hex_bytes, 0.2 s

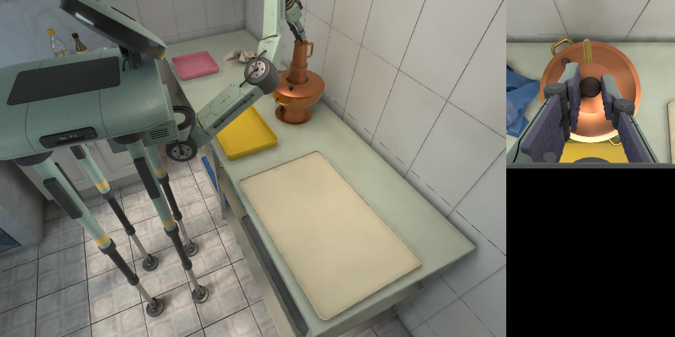R 190 537 1234, 48 85 22, 41 0 -91, 21. Base. Camera 945, -1 74 67, 100 1 0

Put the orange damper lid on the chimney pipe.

800800800800800800B9A800800800
